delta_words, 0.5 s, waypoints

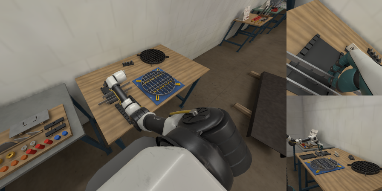R -228 615 554, -1 100 0, -60 0 80, 0, tips 14 40 124, 23 53 126, 6 54 125, -10 43 56, -22 42 51. Base. Head -38 52. Camera 699, 0 79 61, 100 0 0

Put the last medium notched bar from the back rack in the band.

R right 197 up 1 away 34 tipaway 1 ccw 1 tipleft 1t502514495i498492497m500495498r500499500l500500500 B500500500
